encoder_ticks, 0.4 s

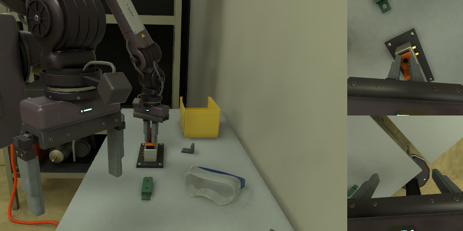R joints 142 -1 -123 94 -51 50 -172, 441 47 254, 0 0 -100, 0 -100 0, 110. L joints 8 147 -79 129 -15 20 -166, 124 529 88, -1 -2 -100, -99 -16 1, 17. Torso joints 704. Base. Camera 751 -150 460, -59 75 -30, 78 62 2
3666,2033,646,3121,1470,2612,87,110,2143,3720,1149,3521,1876,2271,159,17,704,0,0,2048

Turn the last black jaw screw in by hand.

3666,2032,646,3120,1470,2612,87,110,2226,3707,1147,3521,1787,2257,674,17,704,0,0,2048
